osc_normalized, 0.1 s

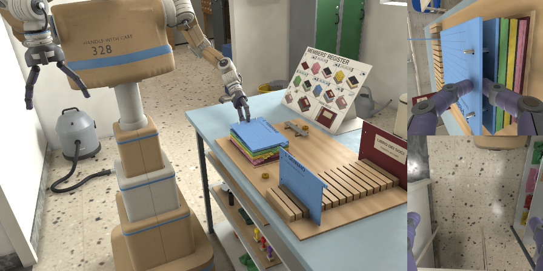R 470 -216 394, 0 0 -100, 0 100 0, 126, tips 0 -74 146, 0 74 147. L 274 433 84, 85 -11 -52, -52 -2 -85, 4, tips 0 11 145, 0 -10 146. Base. Camera 1410 -108 679, -85 26 -46, 34 93 -10

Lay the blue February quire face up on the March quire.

[0.000, 0.000, 0.000, 0.000, 0.000, 0.000, -1.00, 0.000, 0.000, 0.000, 0.000, 0.000, 0.000, -0.037, 0.000, -0.003, 0.000, 0.000, 0.000, 0.98, 0.000, 0.000, 0.000, 0.000, 0.000, 0.000, 0.000, 0.000, 0.000]
